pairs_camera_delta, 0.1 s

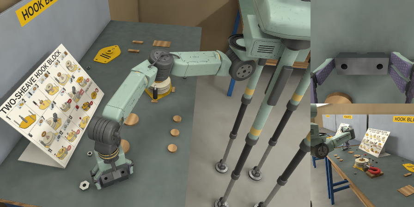R -141 254 819, 0 73 68, -92 27 -29, 104. Base. Camera 1603, 0 -73 -68

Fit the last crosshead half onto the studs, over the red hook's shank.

position x=+0 y=+0 z=+0 grip=-32 | base forward=+0 left=+0 turn_left=+0.0
